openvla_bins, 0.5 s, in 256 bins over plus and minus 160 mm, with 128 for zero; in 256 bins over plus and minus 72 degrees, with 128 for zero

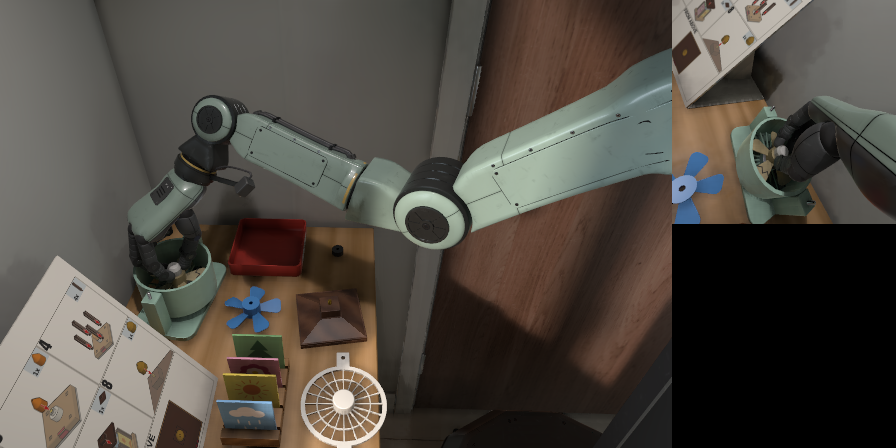R -271 71 829, -2 76 65, -85 33 -42, 11, tips 17 40 148, 31 69 149, 6 72 150, -14 51 67. Base. Camera 1426, 0 -76 -65

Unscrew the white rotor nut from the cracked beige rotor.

128 128 128 128 128 128 33 126 101 138 130 139 132 127 144 135 128 128 128 128 128 128
